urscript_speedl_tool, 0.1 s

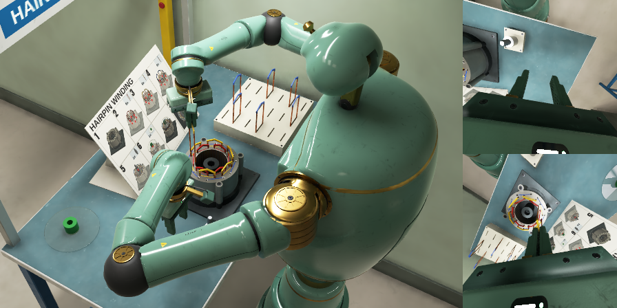R -91 1025 1034, 1 100 1, -93 1 -36, 2. L -116 1113 769, 1 100 0, -49 0 -87, 44. Base. Camera 1334, 1 74 67, 100 -2 0

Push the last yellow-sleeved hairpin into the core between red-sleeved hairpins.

speedl(in_tool([0.010, 0.000, 0.099, 0.00, 0.00, 0.00]), a=5) # right
rq_move(254) # right
speedl(in_tool([0.000, 0.000, 0.000, 0.00, 0.00, 0.00]), a=5) # left
rq_move(153) # left
set_base([0.000, 0.000, 0.00])
